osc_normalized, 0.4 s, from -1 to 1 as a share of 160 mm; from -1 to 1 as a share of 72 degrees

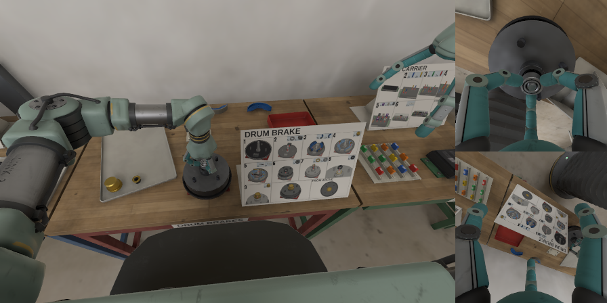R 363 -407 458, 0 0 -100, 0 100 0, 142, tips 0 -82 147, 71 41 147, -71 41 147. L 473 40 133, -1 0 -100, 86 -51 -1, 29, tips 0 24 132, 19 -11 132, -19 -11 132. Base. Head -5 52. Camera 101 -10 682, 61 -5 -79, -9 -100 0

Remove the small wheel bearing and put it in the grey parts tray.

[0.000, 0.000, 0.000, 0.000, 0.000, 0.000, -1.00, 0.000, 0.000, 0.000, 0.000, 0.000, 0.000, 0.000, 0.000, 0.000, -0.001, 0.002, 0.025, 0.000, 0.000, 0.000, 0.80, 0.000, 0.000, 0.000, 0.000, 0.000, 0.000, 0.000, 0.000, 0.000, 0.000, 0.000, 0.000, 0.000, 0.000]
